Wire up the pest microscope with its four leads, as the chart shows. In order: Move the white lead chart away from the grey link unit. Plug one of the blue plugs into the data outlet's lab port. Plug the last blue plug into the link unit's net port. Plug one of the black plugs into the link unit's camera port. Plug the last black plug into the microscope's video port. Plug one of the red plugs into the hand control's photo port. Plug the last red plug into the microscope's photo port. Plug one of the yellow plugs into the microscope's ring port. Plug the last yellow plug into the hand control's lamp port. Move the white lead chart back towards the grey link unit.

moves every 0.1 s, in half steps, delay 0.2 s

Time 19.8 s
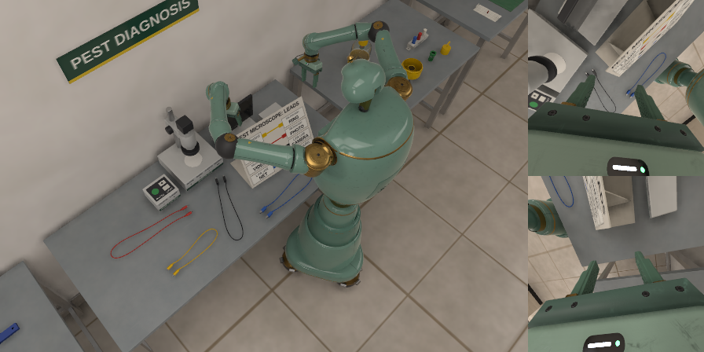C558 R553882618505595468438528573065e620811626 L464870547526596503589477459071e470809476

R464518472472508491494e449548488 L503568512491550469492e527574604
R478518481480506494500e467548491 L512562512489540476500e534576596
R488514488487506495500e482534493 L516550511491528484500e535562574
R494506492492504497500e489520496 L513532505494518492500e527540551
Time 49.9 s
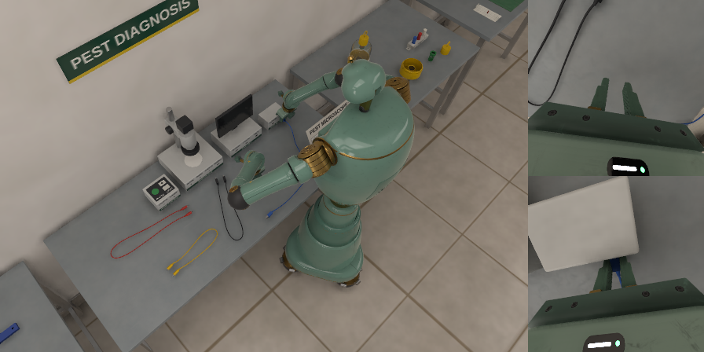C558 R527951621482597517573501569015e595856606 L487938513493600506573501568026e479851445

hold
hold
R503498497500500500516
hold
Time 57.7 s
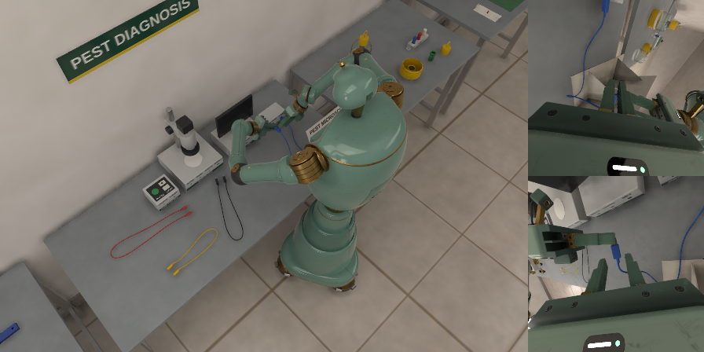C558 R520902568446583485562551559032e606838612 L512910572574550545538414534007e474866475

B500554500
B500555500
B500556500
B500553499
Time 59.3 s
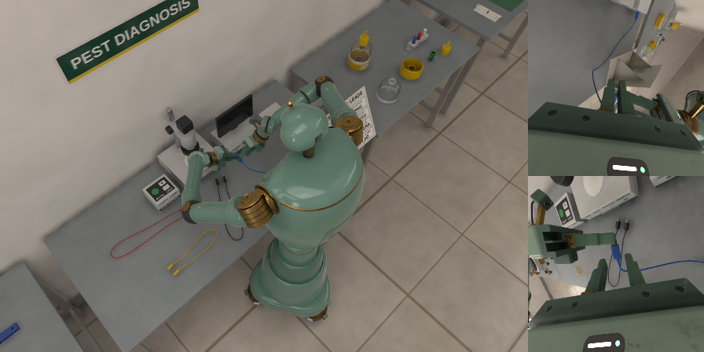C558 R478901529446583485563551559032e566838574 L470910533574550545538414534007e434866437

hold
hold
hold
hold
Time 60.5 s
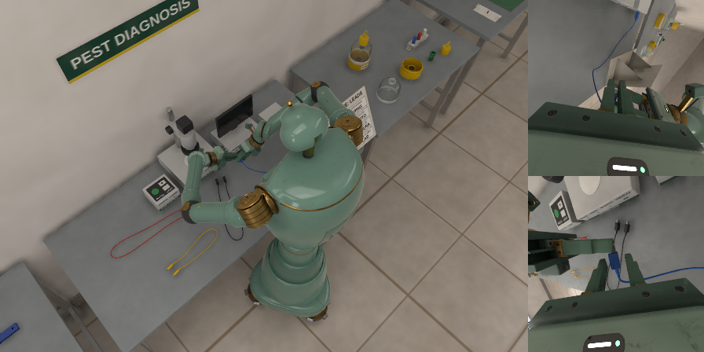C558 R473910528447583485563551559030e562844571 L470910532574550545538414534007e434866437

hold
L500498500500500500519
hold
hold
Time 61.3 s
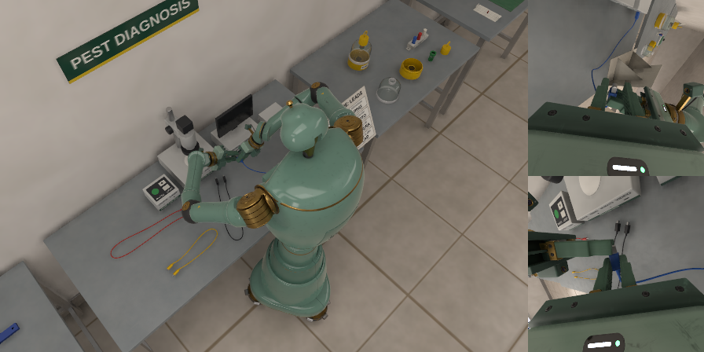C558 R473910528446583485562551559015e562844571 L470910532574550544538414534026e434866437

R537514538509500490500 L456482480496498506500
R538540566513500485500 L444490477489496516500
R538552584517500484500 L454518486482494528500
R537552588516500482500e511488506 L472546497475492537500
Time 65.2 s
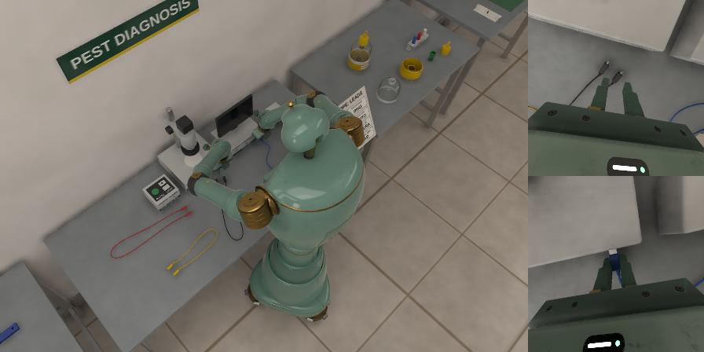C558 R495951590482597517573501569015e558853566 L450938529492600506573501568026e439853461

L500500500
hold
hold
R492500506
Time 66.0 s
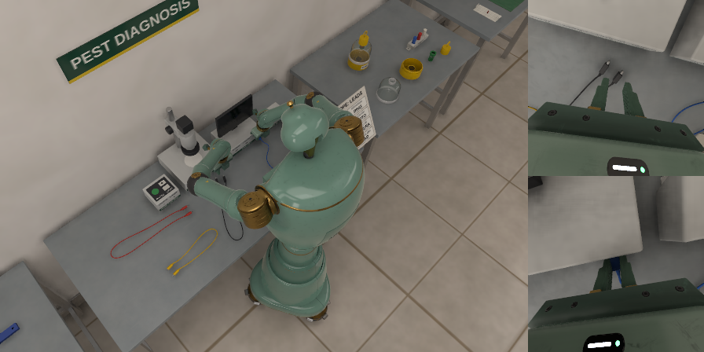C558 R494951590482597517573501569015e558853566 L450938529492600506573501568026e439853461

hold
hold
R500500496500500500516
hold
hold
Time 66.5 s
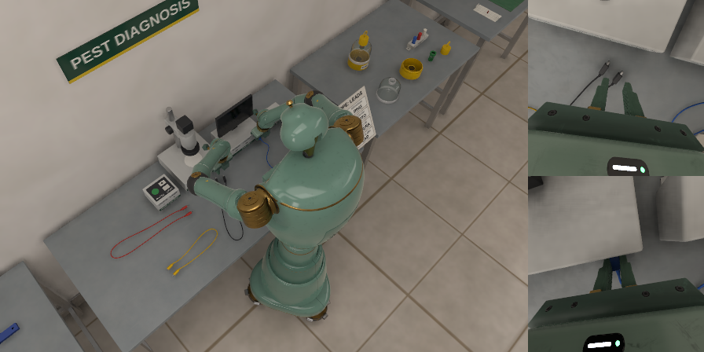C558 R494951590482597518573501569015e558852566 L449938529493600506573501568026e439853461

hold
R503488497 L501502502500506500500
R507468492 L502508504500514500500
R512442488497500499500 L502514505500524500504
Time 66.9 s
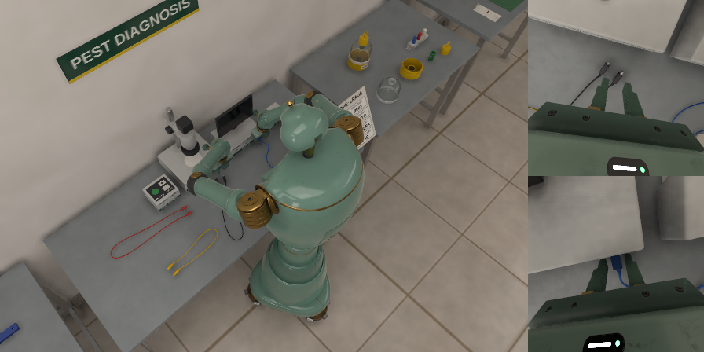C558 R494951590482597518573501569031e558852566 L449938529493600506573501568026e439853461

R515418485497500497500 L504520509500536500500
R514404483496500495500 L505522511500540500500
R512402484492500493500 L505520511502538499500
R512404484490500491500e517436519 L503516507502530499500
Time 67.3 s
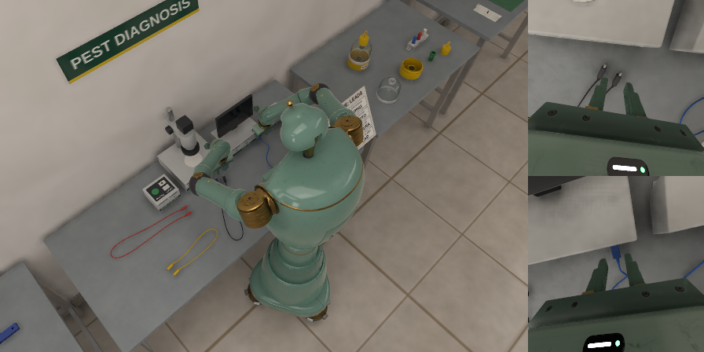C558 R497937587483597517573501569031e566841573 L450942531494600507586501551030e442856462

R516406482489500490500 L502512505500520500500
R521436478489498490500 L502506504500512500503
R521482478490498491500 L503504501500506500500
R517512484493500494500 L502502499501504502500
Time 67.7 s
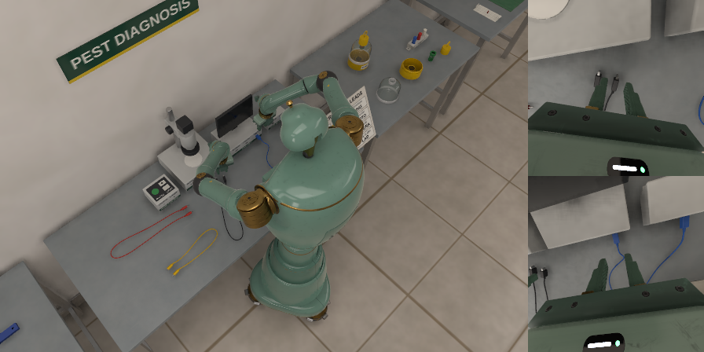C558 R500917583488599511573501569031e571829576 L450945533496600508594501533030e444858463

R509514490 L500500500501502502495
R504506494499500498500
R501502497499500498500
hold
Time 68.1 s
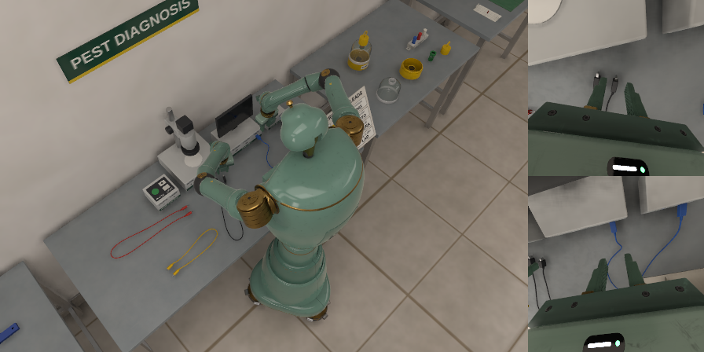C558 R503918581491599507572502569031e571830576 L450946533496600509595501530028e444858463

hold
hold
hold
L501520502500498500500
L500540504499496498500
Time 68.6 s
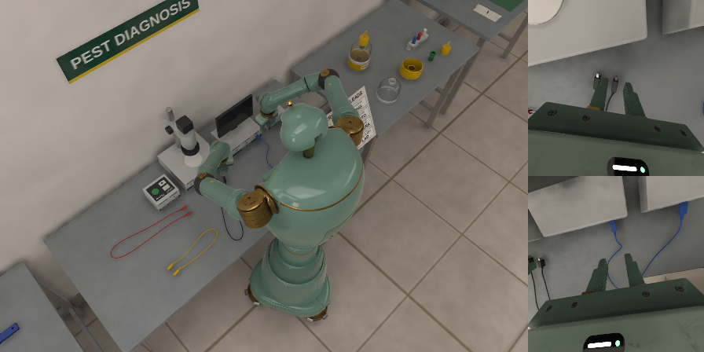C558 R503919581492599506573501569031e570830576 L450946533496600509595501530028e444858463

L499548507500496500500
L499544507
L500532504
L500518500500500500472
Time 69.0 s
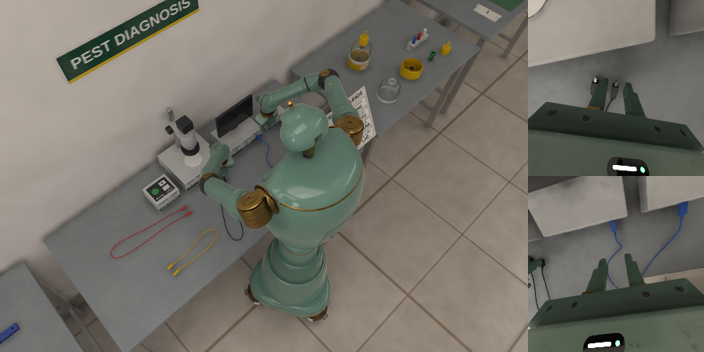C558 R503919581492599506573501569031e570830576 L450954534496600508595501533028e453863467

L500506500
hold
L500500500
R501500497499500503504 L500496500
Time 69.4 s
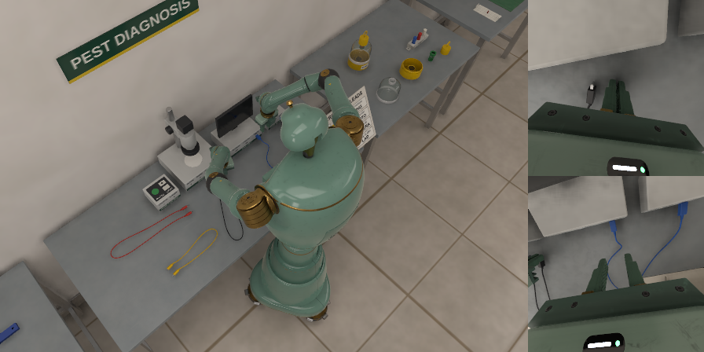C558 R503919581492599506573501569031e570830576 L450958534496600508595501533003e455864468

R498502490493500510500 L500478500
R494504481487500519500 L503456503501498497500e460472489
R491508471480502533500 L525444517507492486500
R488512464473502543500 L549440537510484474500
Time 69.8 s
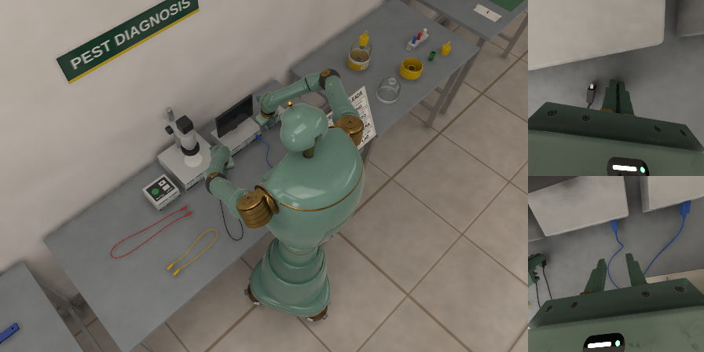C558 R502919580489599504572505569035e572830576 L450956535496600508595501533003e454864467

R487512462471504548500 L571448556514480463500
R487508462471504548500 L581456569520476456500
R488506464470504546505 L585460572524474456500
R490504467473506543503 L582460571527474457500
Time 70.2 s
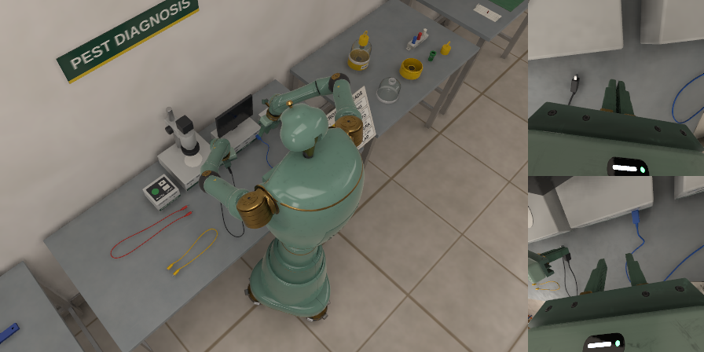C558 R500921572458590485566541562035e588839575 L462943544515597518588478543003e451860468

R492504477480506533500 L580460571530474458500
R495502485486504524500 L574460568529476463500
R496502491491502515500 L559466554524480470500e521514502
R498500495496502506500 L541476538519486478500
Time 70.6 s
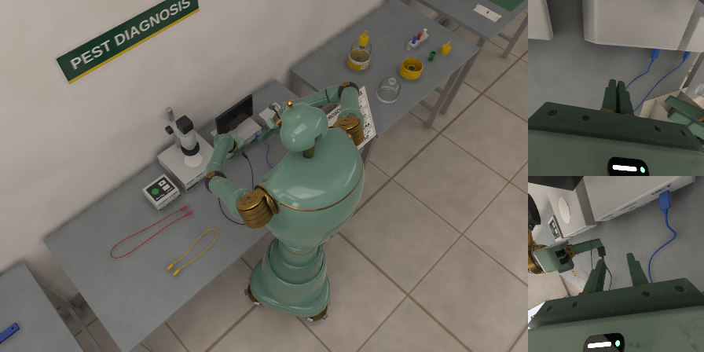C558 R498923566436572473554567551038e596848571 L479935560538583541566445550003e456864469

R500500496 L526488523512492488500
L514494511507494492500
hold
L502498499
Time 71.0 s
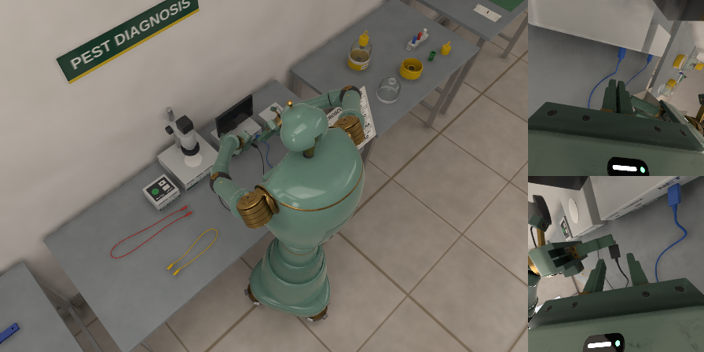C558 R498923565432568471551571548038e596849570 L487930567544572554553431549003e459866469

hold
hold
hold
R487510495
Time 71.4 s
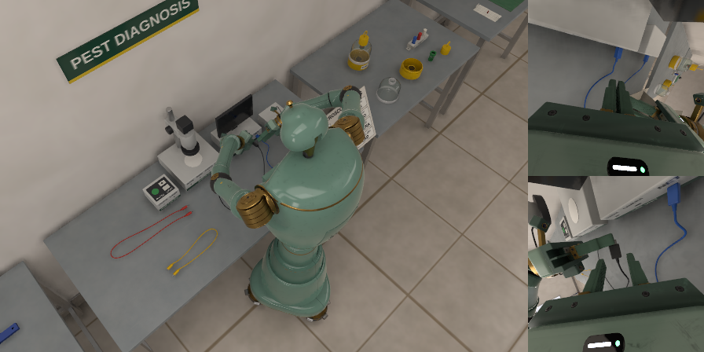C558 R498923565432568471551571548038e597849570 L488930568545571555552430548003e459866469

R475522487
R469528485
R472530486
R483522490500500500500
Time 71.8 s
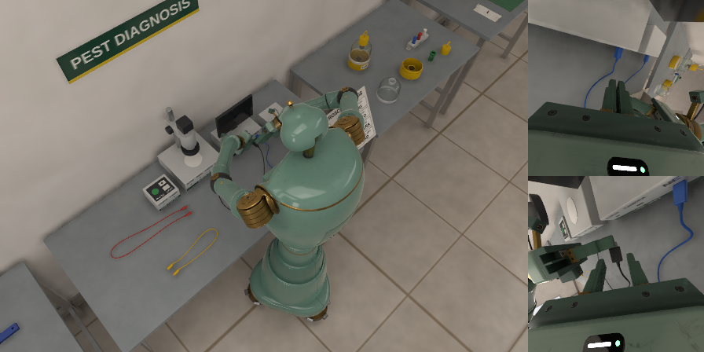C558 R493927563432568471551571548038e592853570 L487930568544571555552430548003e459866469

R491510495500500500462
R495502498
hold
hold
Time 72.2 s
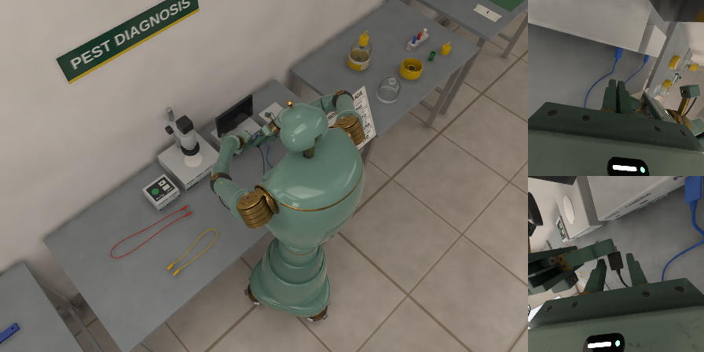C558 R491930562433568471551571548022e589855569 L487930568544571555552430548003e459866469

L502500499500500500523
hold
hold
hold
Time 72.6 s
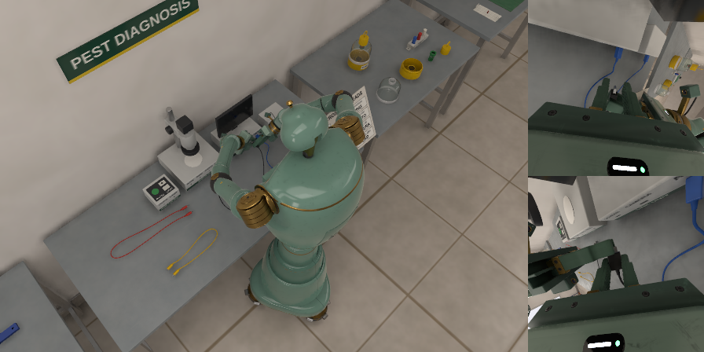C558 R491930562433568471551571548020e588855569 L488930568545571555552430548026e459866469

R504498498 L497496497
R513492494501498497500e506484508 L488482488
R519488494502494490500e500470515 L473466473499500503500
R502498504510492474500 L449468455493500510500
R479510521521490458500 L427480440484500518500
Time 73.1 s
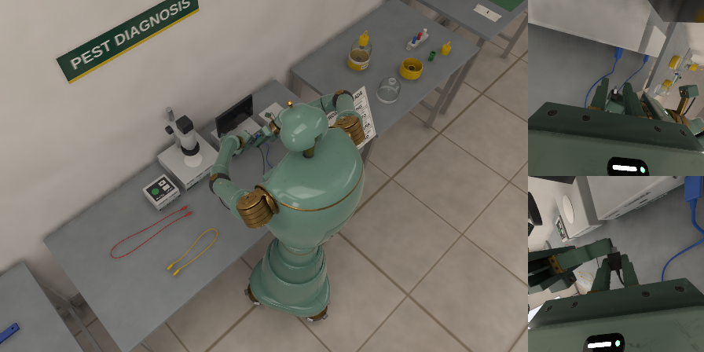C558 R492930562433568471551571548020e589854569 L487929567544571555552430549026e457866468

R467516539532494453500 L414506435475502527500
R468520545541500455500 L409528433466502533500
R480530533546502460500 L410538431464500536500e474462501
R490542517548504465500 L409538429464500538500
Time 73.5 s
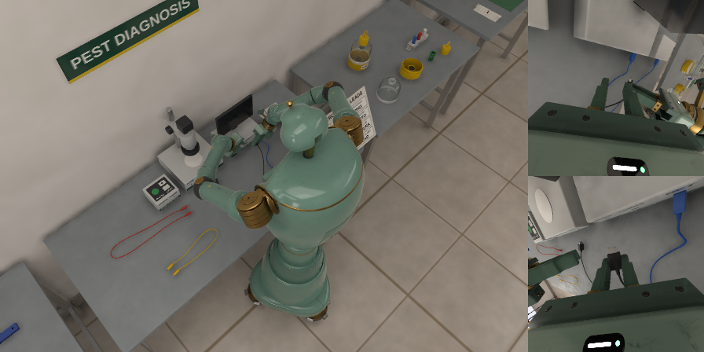C558 R489931565454586478563549560020e574844573 L472925555535581547560443555026e443860460

R493558508543504474500 L408536432464500538500
R495570502534502483500 L410534435466500537500
R498562501519500489500 L427526449472500530500
R498544501 L448518462479500522500
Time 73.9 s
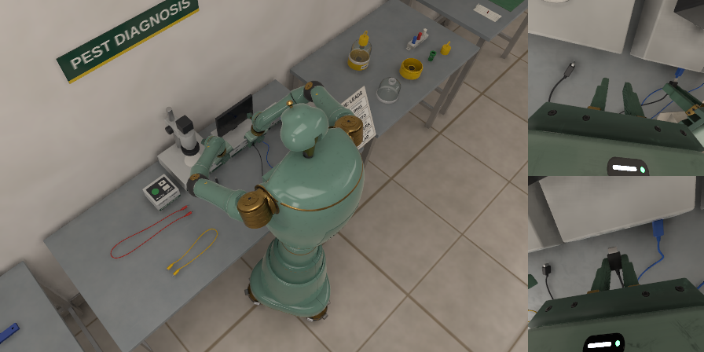C558 R485940570477597509572510568020e554842569 L453934540511597523571476566026e438854460

R500526500 L470508478487500515500
R499514498 L484504489493500508500
hold
L499500498
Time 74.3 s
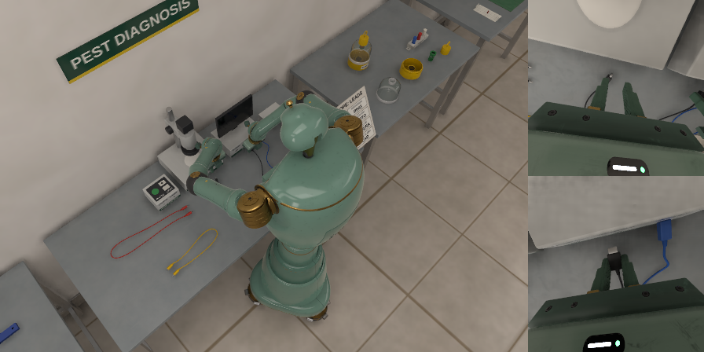C558 R484951570482597518573501569020e548850563 L441938531494600507573499568026e439852461

hold
hold
R501500513
R502500523
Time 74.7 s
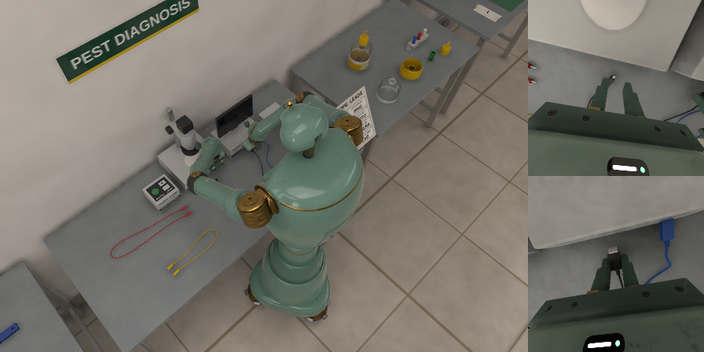C558 R484951570482597518573501569020e548850563 L441938531493600507573500568026e439852461

R499500522
R494500520
R491498515
R490498511
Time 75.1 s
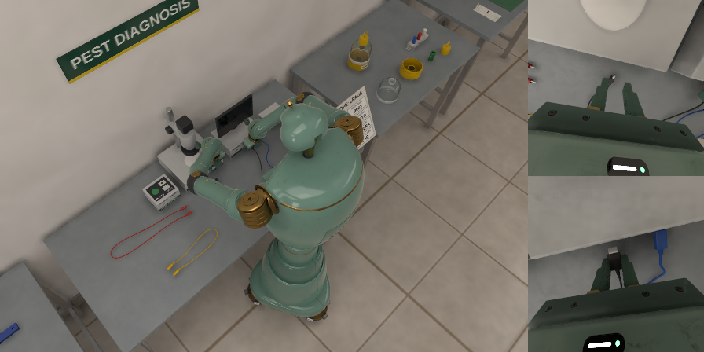C558 R484951575482597517573501569020e548851562 L441938531493600507573501568026e439852461

R488498512
R486498513501500502500
R484498514
R483498516
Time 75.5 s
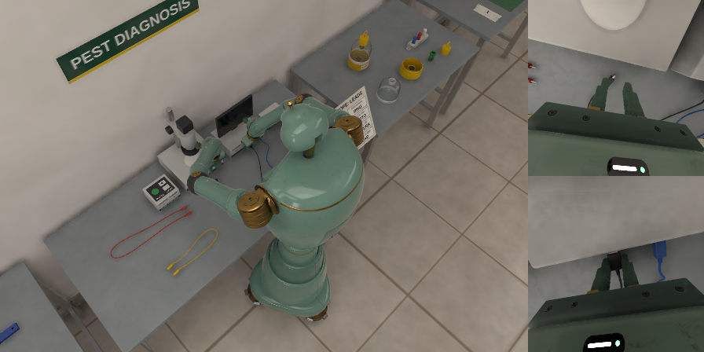C558 R482951577482597517573501569020e546852561 L441938531493600507573501568026e439852462

hold
hold
hold
R492498506e496492500
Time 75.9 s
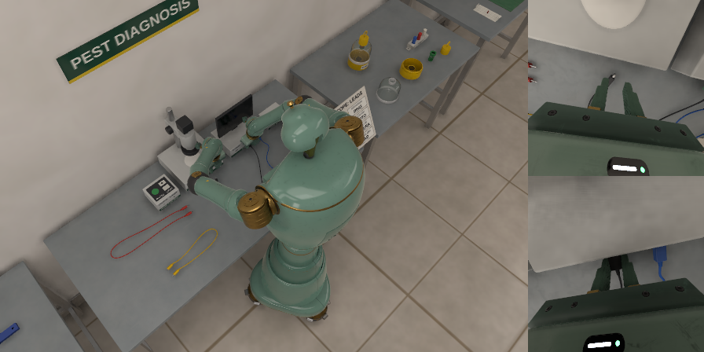C558 R482951578482597517573501569020e546853560 L441938531493600507573500568026e439852462

R496498502
R497498499
R501498497
hold
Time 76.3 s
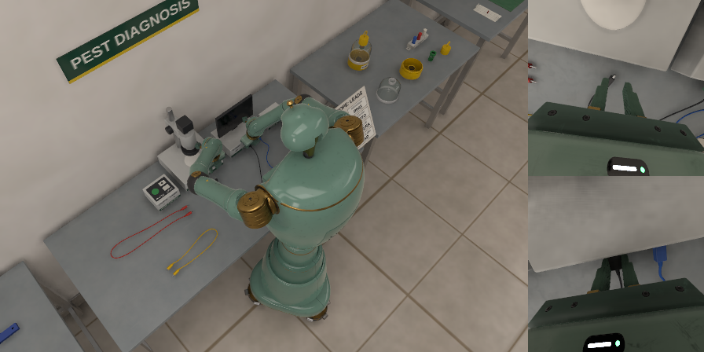C558 R482951578482597518573501568020e545851561 L441938531493600507573500568026e439852462

hold
R501498497500500500516
hold
hold
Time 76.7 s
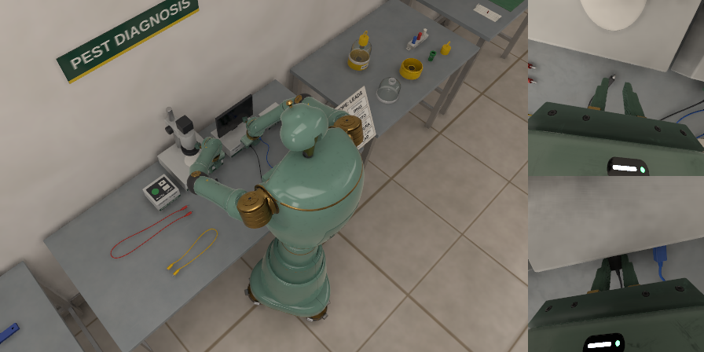C558 R482951578482597518573501569034e546851561 L441938531493600506573500568026e439852462

hold
R502494499
R504476494 L501504497500508500500
R510452489 L501510497500518500500
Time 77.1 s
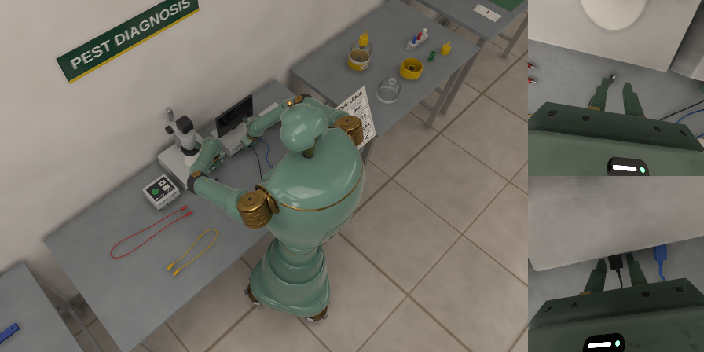C558 R482951577482597518573501569036e546851561 L441938531493600507573500568026e439852462

R519426483497500497500 L503518497500532500500
R522410477493500494503e528428538 L505524496500542500504
R525404473490500491500e525424532 L506524493501542502500
R526408471487498486497 L502520495501536502497
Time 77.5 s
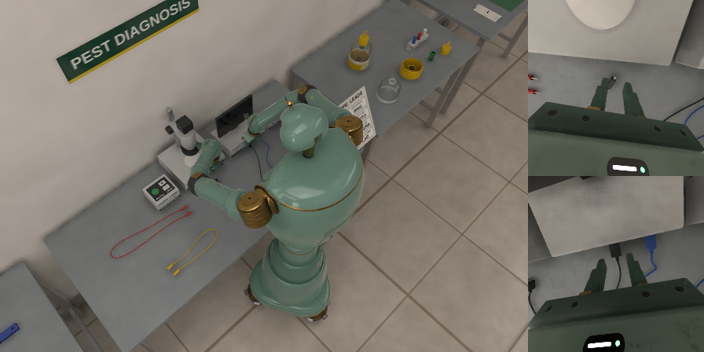C558 R485937574483597516573502569037e551839568 L441942530495600508586500550031e440855461

R523424474487498486500 L500514496500526500500
R518446481489500490500 L503510497500518500500
R510468489 L502504499500510500500
R504482494497500497500 L500502500500506500500
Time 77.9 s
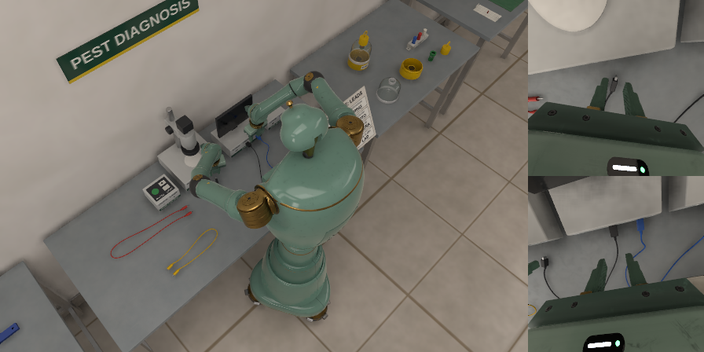C558 R490921569490599508572501569034e555827572 L441946530496600509595501531028e441857460

hold
hold
hold
hold
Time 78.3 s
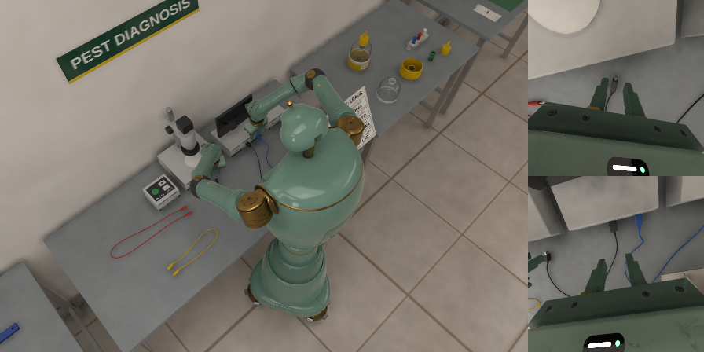C558 R490918569492599507572502569034e556826573 L441946530497600509596501528028e441857460

L501518502
L499538507
L500548509
L499544507
L501532502
